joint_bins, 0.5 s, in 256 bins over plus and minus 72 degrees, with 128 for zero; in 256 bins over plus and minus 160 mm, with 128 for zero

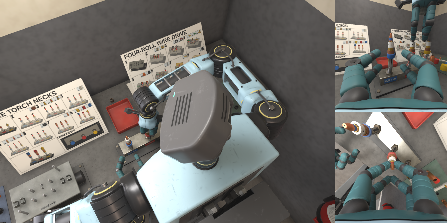R joints 82 16 -92 111 -99 88 -40, 341 24 176, 0 0 -100, 72 -70 0, 4, tips 18 -7 131, 19 12 131, -19 4 130, -19 -6 130. L joints 29 55 -121 111 -101 -92 -140, 290 151 120, 90 -38 22, -39 -92 0, 42, tips 19 29 131, 19 -30 132, -19 -29 131, -19 29 131. Torso joints 783. Base. Camera -88 165 1079, 45 -23 -86, -49 -87 -2

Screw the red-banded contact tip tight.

125 124 130 125 126 131 189 0 128 128 128 128 128 128 128 128 128 128 128 128 128 128 128 128 128 128 128 96 128 128 128 128 128 128 128 128 128 128 128 128 128 128 128 128
